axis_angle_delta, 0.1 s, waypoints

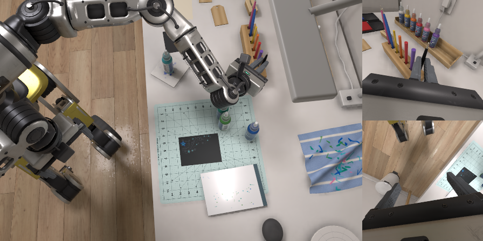R 340 25 283, 0 0 -100, 0 100 0, 110. L 519 595 117, 3 93 -37, 100 -5 -2, 8. Camera 680 70 990, -25 24 -94, 77 64 -4

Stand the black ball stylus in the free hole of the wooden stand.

right position: 0.0 0.0 0.0
left position: 0.0 0.0 0.0; rotation: -0.41 -0.85 -0.34 0.4; gripper: 0.6
